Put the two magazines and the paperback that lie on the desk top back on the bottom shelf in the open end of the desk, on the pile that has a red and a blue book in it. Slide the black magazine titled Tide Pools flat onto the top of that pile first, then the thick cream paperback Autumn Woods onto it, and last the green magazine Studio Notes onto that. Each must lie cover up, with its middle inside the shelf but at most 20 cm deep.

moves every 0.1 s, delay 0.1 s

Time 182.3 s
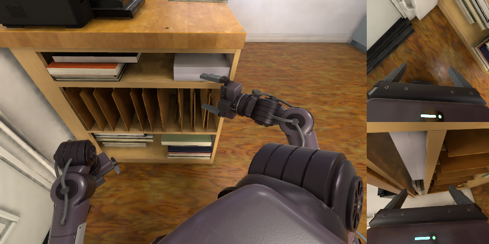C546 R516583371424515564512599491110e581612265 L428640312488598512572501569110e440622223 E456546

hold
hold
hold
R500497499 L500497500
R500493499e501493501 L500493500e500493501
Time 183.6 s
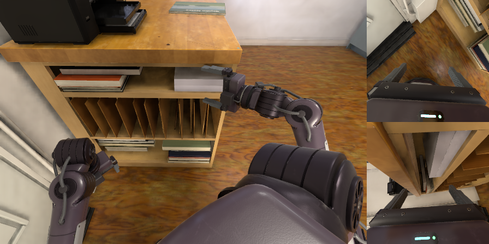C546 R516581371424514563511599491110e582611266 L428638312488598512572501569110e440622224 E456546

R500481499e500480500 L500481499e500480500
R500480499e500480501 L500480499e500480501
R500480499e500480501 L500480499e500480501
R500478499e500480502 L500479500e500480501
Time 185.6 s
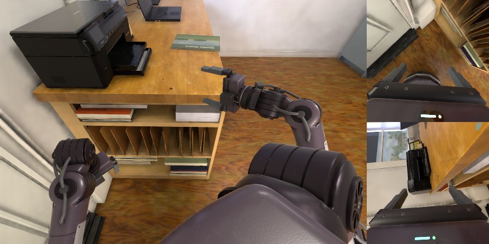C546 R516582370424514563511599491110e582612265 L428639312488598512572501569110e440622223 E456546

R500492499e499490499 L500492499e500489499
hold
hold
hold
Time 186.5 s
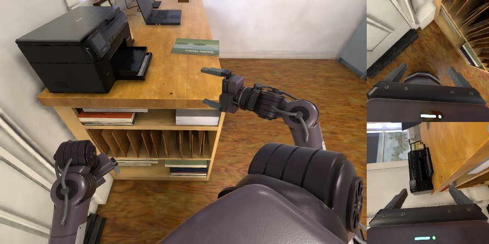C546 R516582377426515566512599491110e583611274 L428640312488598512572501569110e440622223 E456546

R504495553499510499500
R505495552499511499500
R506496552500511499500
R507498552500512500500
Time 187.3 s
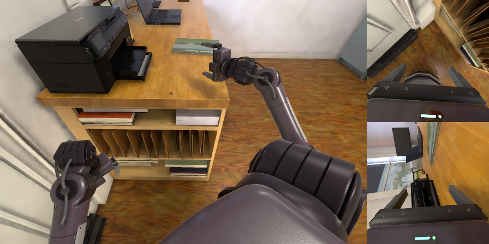C546 R521581424451518586509598485110e581602305 L428640312487598512572501569110e440622222 E456546

R509499551500513500500
R509499551500512500500
R508499551501512500500
R509499551501513500500
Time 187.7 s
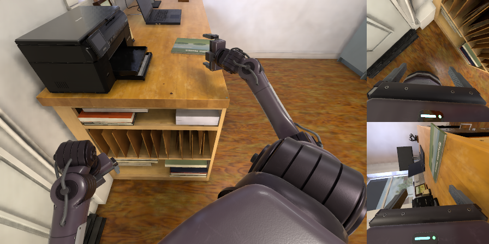C546 R525581450470518594506598483110e576595319 L428640312487598512572501569110e440622222 E456546

R509498551500513500500
R509498549500512500500
R509498547501512500500
R507498540501511500500
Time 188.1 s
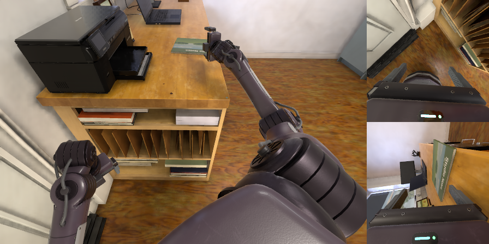C546 R530582473487518598503598482110e561587333 L428640312487598512572501569110e440622222 E456546

R504498533501509500500
R504498530500507500500
R502497520500505500500
R500496506
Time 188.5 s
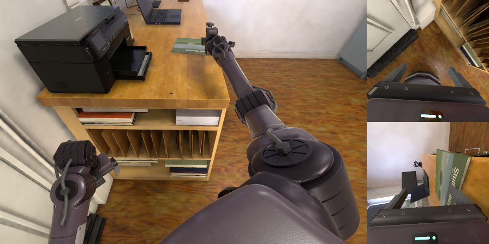C546 R532582486497518598501598482110e545576342 L428640312487598512572501569110e440622222 E456546

hold
hold
R499499498
hold
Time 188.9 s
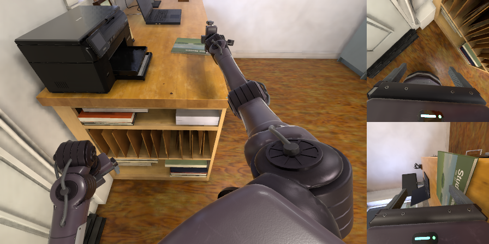C546 R532581487499517598501598483110e544576342 L428639312487598512572501569110e440622222 E456546

R499500497
R500507497
R501514498
R500517499
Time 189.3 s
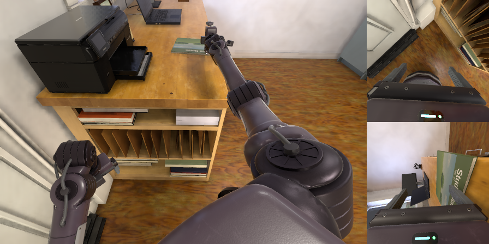C546 R532584487498518598501598482110e543576342 L428639312488598512572501569110e440622222 E456546

R499515497
R496508487500497500500
R493508477498493499500
R493508472496492499500
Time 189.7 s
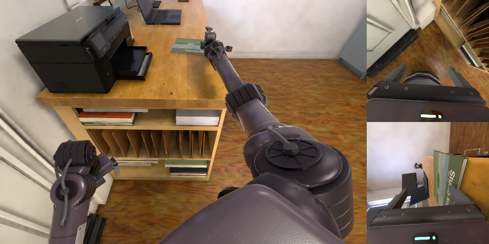C546 R531587483494516599502599484108e549582340 L428640312488598512572500569110e440622223 E456546

R489509467495490499500e533521481
R486509460496487498500e535519478
R484508456496486498500
R484508455495486498500
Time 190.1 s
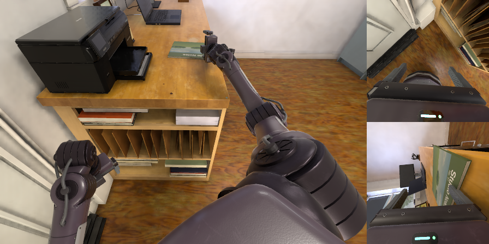C546 R527588470480518596505598482108e565590330 L428640312488598512572500569110e440622223 E456546

R483509455495485498500
R484509455495485498500
R485509455495486498500
R485509456496486498500
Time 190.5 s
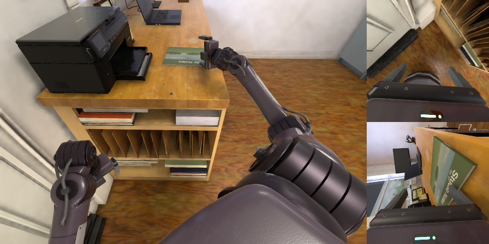C546 R520588451462523590510597480108e577592320 L428640312488598512572500569110e440622223 E456546

R487509464497488499500
R490508473497491499500
R492499486
R492486497
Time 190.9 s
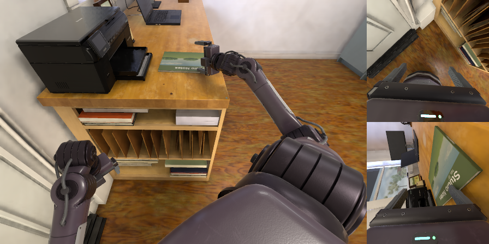C546 R515588439450524583513597480109e581593316 L428640312488598512572501569110e440622223 E456546

R486481513499502499500
R480486528500506500500e480485529
R476496537500508500500e468491531
R476498540500508500500e459494530
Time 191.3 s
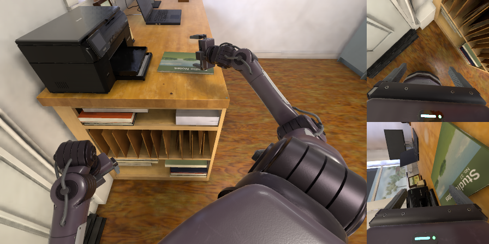C546 R509583447454526585513597477110e573588326 L428640312487598512572501569110e440622222 E456546

R475497539500508500500e453495528
R474497538500508500500e449494525
R481497525
R491497509501502499500
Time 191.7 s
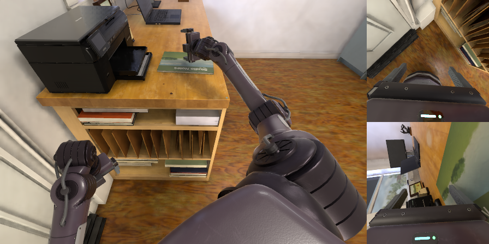C546 R498583465464527589510596475110e555585336 L428640312488598512572501569110e440622222 E456546

hold
hold
hold
hold
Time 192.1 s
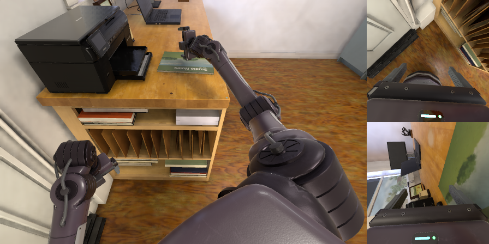C546 R497583466465526590511596476110e554585337 L428639312487598512572501569110e440622222 E456546

R506505494500495501500
R512511490500491501500
R512514491500493500500
R506515490500496500500
